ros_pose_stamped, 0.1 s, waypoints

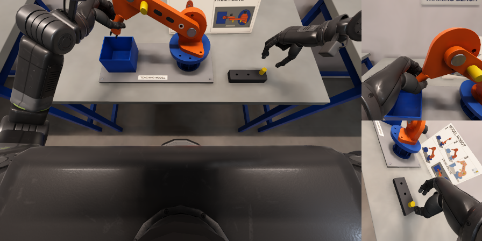R 440 -340 920, 2 0 -100, 76 65 1, 42, tips 15 19 125, 24 75 125, 6 76 126, -10 40 66, -22 39 59. L 526 200 995, 40 -55 -73, -91 -32 -26, 13, tips 16 -35 123, 20 -61 125, 5 -65 124, -12 -72 121, -30 -64 109. Base. Head 0 69. Camera 80 0 1317, 30 0 -96, 0 -100 0
right_pose: {position: {x: 0.4398, y: -0.3404, z: 0.9198}, orientation: {x: 0.420, y: 0.908, z: 0.003, w: 0.011}}
right_gripper: {position: 0.0416}
right_thumb: {thumb_x: 0.0147, thumb_y: 0.0186, thumb_z: 0.1247}
right_index: {index_x: 0.0241, index_y: 0.0749, index_z: 0.1255}
right_middle: {middle_x: 0.0062, middle_y: 0.0755, middle_z: 0.1258}
right_ring: {ring_x: -0.0096, ring_y: 0.0402, ring_z: 0.0658}
right_little: {little_x: -0.0217, little_y: 0.0391, little_z: 0.0594}
left_pose: {position: {x: 0.5264, y: 0.1998, z: 0.9952}, orientation: {x: 0.731, y: -0.575, z: 0.355, w: 0.099}}
left_gripper: {position: 0.0135}
left_thumb: {thumb_x: 0.0155, thumb_y: -0.0347, thumb_z: 0.1234}
left_index: {index_x: 0.0204, index_y: -0.0611, index_z: 0.1247}
left_middle: {middle_x: 0.0047, middle_y: -0.0652, middle_z: 0.1240}
left_ring: {ring_x: -0.0122, ring_y: -0.0717, ring_z: 0.1210}
left_little: {little_x: -0.0298, little_y: -0.0640, little_z: 0.1093}
base: {forward: 0.0000, left: 0.0000, turn_left: 0.000}
head: {pan: -0.002, tilt: 1.199}

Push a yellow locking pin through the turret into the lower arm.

right_pose: {position: {x: 0.4411, y: -0.3497, z: 0.8968}, orientation: {x: 0.428, y: 0.904, z: -0.001, w: 0.003}}
right_gripper: {position: 0.0420}
right_thumb: {thumb_x: 0.0149, thumb_y: 0.0186, thumb_z: 0.1248}
right_index: {index_x: 0.0241, index_y: 0.0749, index_z: 0.1254}
right_middle: {middle_x: 0.0049, middle_y: 0.0765, middle_z: 0.1266}
right_ring: {ring_x: -0.0097, ring_y: 0.0401, ring_z: 0.0658}
right_little: {little_x: -0.0215, little_y: 0.0390, little_z: 0.0593}
left_pose: {position: {x: 0.5263, y: 0.2002, z: 0.9959}, orientation: {x: 0.731, y: -0.572, z: 0.356, w: 0.107}}
left_gripper: {position: 0.0000}
left_thumb: {thumb_x: 0.0208, thumb_y: -0.0666, thumb_z: 0.1075}
left_index: {index_x: 0.0202, index_y: -0.0435, index_z: 0.1178}
left_middle: {middle_x: 0.0049, middle_y: -0.0585, middle_z: 0.1222}
left_ring: {ring_x: -0.0124, ring_y: -0.0662, ring_z: 0.1196}
left_little: {little_x: -0.0229, little_y: -0.0617, little_z: 0.1084}
base: {forward: -0.0006, left: -0.0001, turn_left: 0.000}
